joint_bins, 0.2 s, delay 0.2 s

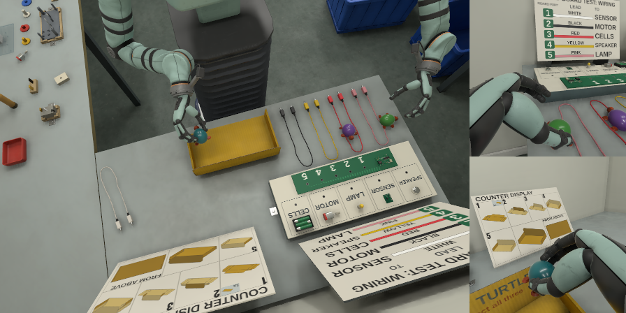R joints -5 23 -33 134 -14 -79 134, 402 -162 150, 70 42 -57, 59 -79 14, 30, tips 13 16 104, 18 58 105, 3 60 105. L joints 26 77 -63 64 3 49 99, 455 471 72, 18 -75 -64, -98 -13 -13, 62, tips 13 -2 105, 18 -77 106, 4 -76 105. Torso joints 305. Base. Camera 743 -106 853, -33 3 -94, 26 96 -6

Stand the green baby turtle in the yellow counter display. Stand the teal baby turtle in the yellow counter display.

128 124 121 105 107 144 142 47 128 128 128 128 128 128 128 128 128 130 117 127 117 126 129 126 196 128 128 128 128 128 128 128 128 128 128 128 128 128
